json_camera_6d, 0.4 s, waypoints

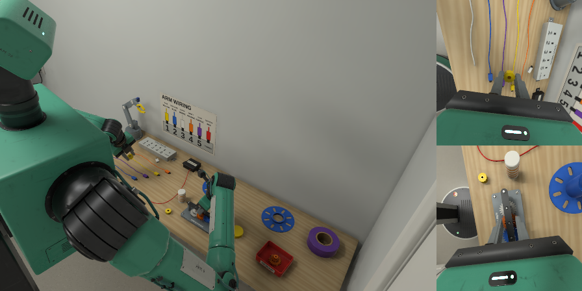R -62 255 1185, -38 58 72, 58 -46 67, 29. L -413 47 1370, 11 53 84, 66 -67 34, 25. Base. Camera 970, 5 -81 -59
{"right": {"position": [-0.062, 0.255, 1.185], "rotation": [-0.722, -0.672, 0.166, 0.581, -0.458, 0.673], "gripper": 0.029}, "left": {"position": [-0.413, 0.047, 1.370], "rotation": [-0.747, -0.515, 0.420, 0.656, -0.673, 0.341], "gripper": 0.025}, "base": [0.000, 0.000, 0.000]}

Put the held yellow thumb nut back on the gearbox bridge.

{"right": {"position": [-0.048, 0.224, 1.146], "rotation": [-0.717, -0.676, 0.168, 0.581, -0.447, 0.680], "gripper": 0.029}, "left": {"position": [-0.370, 0.068, 1.344], "rotation": [-0.752, -0.510, 0.417, 0.650, -0.676, 0.347], "gripper": 0.012}, "base": [0.000, -0.001, 0.000]}
